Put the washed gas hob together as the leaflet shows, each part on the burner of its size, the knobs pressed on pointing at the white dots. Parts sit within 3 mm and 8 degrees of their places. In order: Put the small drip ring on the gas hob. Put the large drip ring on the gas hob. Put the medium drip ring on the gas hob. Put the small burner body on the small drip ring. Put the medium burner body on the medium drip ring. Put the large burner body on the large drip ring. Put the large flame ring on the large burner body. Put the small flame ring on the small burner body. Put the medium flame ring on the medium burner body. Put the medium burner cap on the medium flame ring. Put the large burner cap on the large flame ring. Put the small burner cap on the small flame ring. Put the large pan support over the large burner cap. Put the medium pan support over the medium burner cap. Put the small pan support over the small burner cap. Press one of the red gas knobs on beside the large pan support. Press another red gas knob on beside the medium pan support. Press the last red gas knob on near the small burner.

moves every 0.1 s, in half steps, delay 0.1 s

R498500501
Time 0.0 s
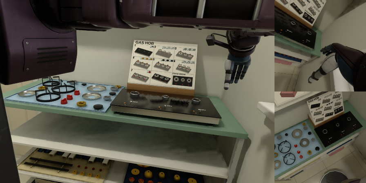C519 R577540389501600500549499587081t513490603i518589604m503589605r489590602l476588586e551493302

Rt500499500i500502500
Rt500493497i500508496m500505498r500502499
Rt498486492i500515491m500512493r500508496l500504497
Rt499483488i500518487m500516489r500515490l499508494
Rt499485489i500515489m500516489r500516489l498515487
Rt501491492i500511490m500511491l498516485
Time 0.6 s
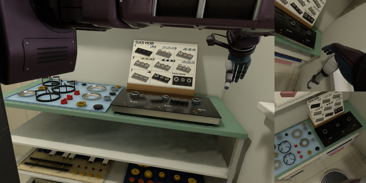C519 R577540389501600500549499587081t511477597i518601598m503600599r489597598l477590584e551493302

Ri500505495m500506495r500508494l498511488
Rt501499498
hold
Rt500501500i500498501
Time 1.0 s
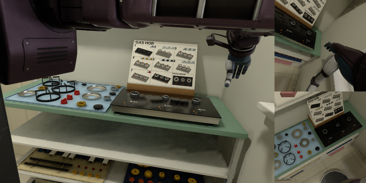C519 R577540389501600500549499587081t513469589i518610589m503611591r489610589l475604571e551493302

Rt500504505i501494507m501496504r500491505l499500500
Rt501511510i502488511m501489509r500457508l501481514
Rt501517512i502480513m502484512r501430487l506447512
Rt502516510m501483511r502436466l508432487
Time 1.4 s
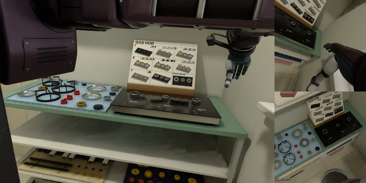C519 R577540389501600500549499587081t513473594i519606595m504607594r489597595l474600576e551493302

Rr502465461l506450467
Rt499505502r501490479l502480467
Rl500498485
Rr500500498l501500497
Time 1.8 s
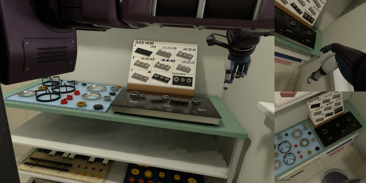C519 R577540389501600500549499587081t514489603i520589604m505591605r491534559l482533556e551493302

Rr500500497l501500497
Rr500500498l501500498
R496498501r500500498
R490498510504502505500l500500499
R477496526510504512500
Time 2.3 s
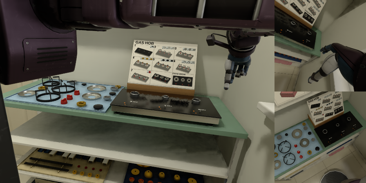C519 R577540389501600500549499587081t513489603i520589604m505590605r491533556l482533551e551493302

R460494548519506526500
R440490572526510541500
R422484592534514557500
R405476608538520575500
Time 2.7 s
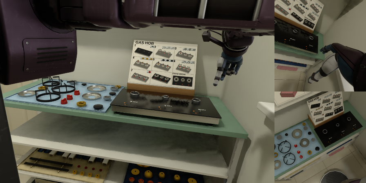C519 R570539398486598511553498585081t513489603i520589604m505590605r491534556l482533550e553493305

R388464619540526594500
R379448627540530612500e516524567
R378434628535536631500
R389424627529540649500
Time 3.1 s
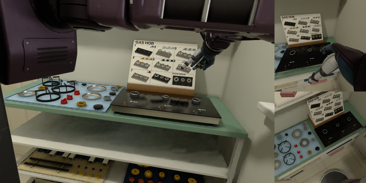C519 R549531420440570539563511577081t513489603i520589604m505590605r491534556l482533550e556495317

R408420621518544668500e505554581
R433426617508546684500
R462448608497546699500
R490478598487546709500
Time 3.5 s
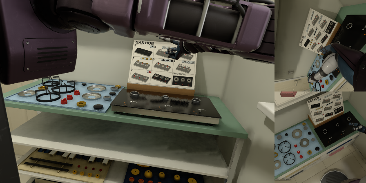C519 R533514444425483564542563565081t513489603i520589604m505590605r491534556l482533550e557504333

R510516588477544715500
R515544575472542709500
R505562563466538693500
R484576550460536679500e471534565
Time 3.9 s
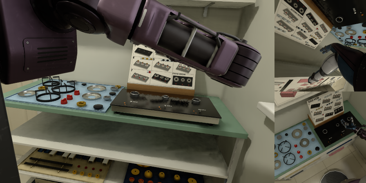C519 R536514462511443581455570555081t513489603i520589604m505590605r491534556l482533550e552520347

R459586536455532666500
R435594522452530653500
R412596510446528642500e467520555
R395590495443528629500
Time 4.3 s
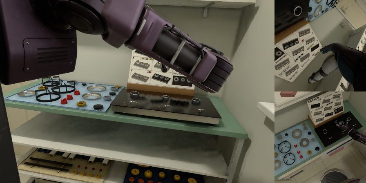C519 R530533469560514579420508560081t513489603i520589604m505590605r491534556l482533550e546526359

R385576483440524613500e470510548
R382564472440522598500
R388546467443518582500e476506537
R397534463448514569500
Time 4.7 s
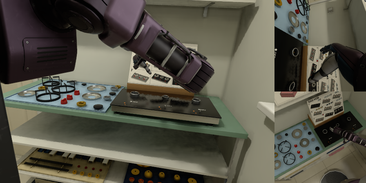C519 R508550466534579551439477576081t513489603i520589604m505590605r491534556l482533550e540530368

R414522464453510554500
R429514467462508542500
R447508476472506528500e489500514
R467504485484504515500
